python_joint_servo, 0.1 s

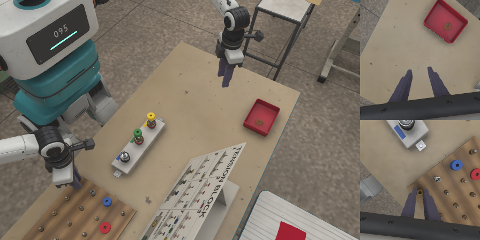R joints 109 58 -126 127 -94 69 19, 349 -246 31, 0 0 -100, 75 -66 0, 18. L joints 107 49 -111 79 103 -84 75, 534 338 130, 0 0 -100, 73 -68 0, 44. Torso joints 378. Base. Camera 801 -361 915, -30 48 -83, 82 58 3
right.servo_j([1.894, 1.012, -2.190, 2.224, -1.644, 1.198, 0.329])
right.gripper.move(0.018)
left.servo_j([1.874, 0.848, -1.941, 1.386, 1.791, -1.473, 1.315])
left.gripper.move(0.044)
torso.move(0.378)
base.move(0.000, 0.000, 0.000)

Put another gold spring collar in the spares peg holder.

right.servo_j([1.882, 1.008, -2.194, 2.221, -1.657, 1.189, 0.333])
right.gripper.move(0.013)
